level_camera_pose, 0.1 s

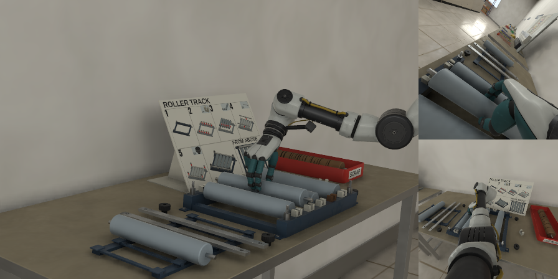R 170 453 1695, -2 100 -4, -61 -4 -79, 41, tips 15 19 124, 23 76 125, 6 76 125, -10 43 56, -22 42 51. Base. Camera 532, 1 19 98, 100 -5 0
R542613674498600496439496421041t500500500i500500500m500500500r500500500l500500500 B500500500

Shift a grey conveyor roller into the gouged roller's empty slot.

R542615674497600496439496421026t503534489i499484497m500483495
